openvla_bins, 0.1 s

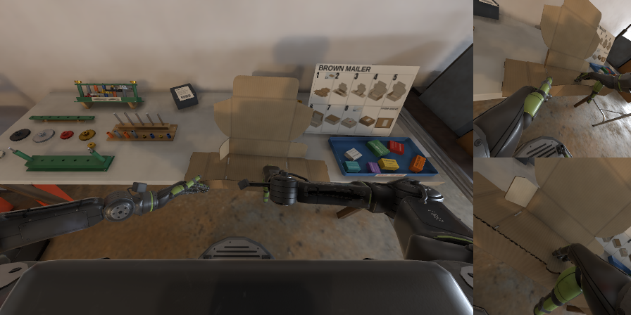R 112 107 625, 0 58 82, 9 -81 58, 96, tips 15 -12 123, 21 105 124, 4 107 125, -13 107 122, -28 103 103. L -122 149 540, 83 50 25, -17 65 -74, 0, tips 56 -104 74, 21 -105 124, 4 -106 125, -13 -107 122, -29 -104 102. Base. Head 0 55. Camera 1296, 0 -57 -82

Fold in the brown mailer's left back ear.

128 128 128 128 128 128 233 128 128 128 128 128 128 128 128 128 128 128 128 128 128 128 128 123 131 128 128 128 1 128 128 128 128 128 128 128 128 128 128 128 128 128 128 128 128 128 128 128 128
